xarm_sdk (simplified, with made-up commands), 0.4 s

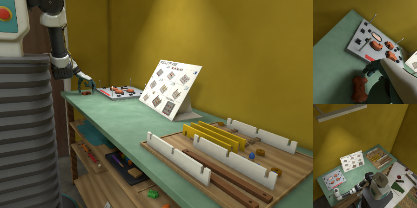R 461 -389 809, 0 0 -100, -7 -100 0, 72, tips 15 3 124, 24 90 125, 6 90 126, -10 40 66, -22 39 60. Base. Camera -997 -132 1126, 84 -47 -27, -48 -88 5
arm.set_servo_cartesian([460.5, -388.9, 808.8, -179.9, 0.2, -3.7])
arm.set_gripper_position(637)
arm.move_thumb(15.0, 3.1, 124.4)
arm.move_index(23.7, 90.0, 125.4)
arm.move_middle(6.4, 90.1, 125.5)
arm.move_ring(-10.2, 39.8, 66.1)
arm.move_little(-21.6, 38.6, 59.8)
base.move(0.0, 0.0, 0.0)

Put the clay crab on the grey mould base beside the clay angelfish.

arm.set_servo_cartesian([460.1, -388.7, 800.9, -180.0, 0.1, -3.7])
arm.set_gripper_position(617)
arm.move_thumb(15.0, 5.7, 124.4)
arm.move_index(23.7, 87.6, 125.4)
arm.move_middle(6.4, 87.7, 125.5)
arm.move_ring(-10.3, 39.7, 66.1)
arm.move_little(-21.3, 38.7, 59.8)
base.move(0.1, 0.1, 0.0)
